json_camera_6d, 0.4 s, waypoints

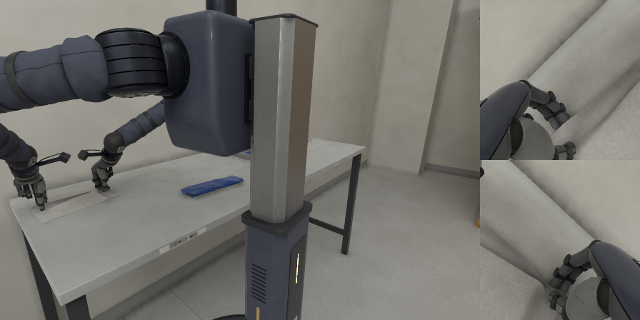R -525 110 1022, -2 95 30, -80 -19 57, 1, tips 16 40 121, 23 56 124, 6 57 123, -10 42 56, -22 42 51. L -661 147 890, 0 95 30, 60 24 -76, 23, tips 15 -26 125, 24 -66 125, 7 -64 125, -10 -40 66, -21 -39 59. Base. Camera 1211, 0 -96 -29
{"right": {"position": [-0.525, 0.110, 1.022], "rotation": [-0.598, 0.226, -0.769, -0.802, -0.194, 0.566], "gripper": 0.001, "thumb": [0.016, 0.040, 0.121], "index": [0.023, 0.056, 0.124], "middle": [0.006, 0.057, 0.123], "ring": [-0.010, 0.042, 0.056], "little": [-0.022, 0.042, 0.051]}, "left": {"position": [-0.661, 0.147, 0.890], "rotation": [0.799, -0.177, 0.575, 0.602, 0.241, -0.762], "gripper": 0.023, "thumb": [0.015, -0.026, 0.125], "index": [0.024, -0.066, 0.125], "middle": [0.007, -0.064, 0.125], "ring": [-0.010, -0.040, 0.066], "little": [-0.021, -0.039, 0.059]}, "base": [0.000, 0.000, 0.000]}

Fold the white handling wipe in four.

{"right": {"position": [-0.525, 0.112, 1.023], "rotation": [-0.597, 0.235, -0.767, -0.802, -0.202, 0.563], "gripper": 0.000, "thumb": [0.017, 0.048, 0.119], "index": [0.022, 0.050, 0.123], "middle": [0.005, 0.051, 0.122], "ring": [-0.010, 0.043, 0.056], "little": [-0.022, 0.042, 0.051]}, "left": {"position": [-0.662, 0.151, 0.890], "rotation": [0.796, -0.174, 0.580, 0.606, 0.253, -0.754], "gripper": 0.009, "thumb": [0.015, -0.034, 0.125], "index": [0.024, -0.058, 0.125], "middle": [0.007, -0.055, 0.125], "ring": [-0.010, -0.041, 0.065], "little": [-0.021, -0.039, 0.059]}, "base": [0.000, 0.000, 0.000]}
